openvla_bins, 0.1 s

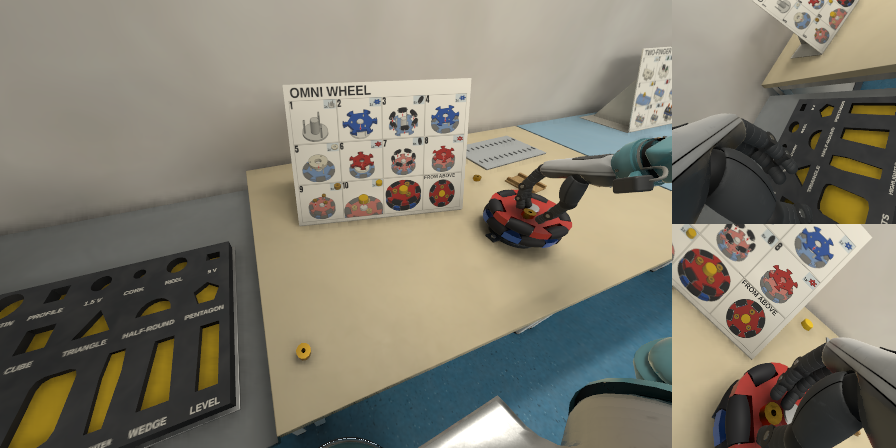R 390 -29 442, -1 69 72, -17 -71 68, 27, tips 15 26 125, 23 67 125, 7 68 125. L -424 152 145, 0 72 70, -22 68 -70, 31, tips 15 -24 125, 24 -70 126, 6 -70 125. Base. Head -23 44. Camera 382, 0 -72 -70

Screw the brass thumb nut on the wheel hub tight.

128 128 128 129 107 109 71 128 128 128 128 128 128 128 128 128 128 128 128 128 128 128 83 128 128 128 128 128 128 128 128 128 128 128 128 128 128
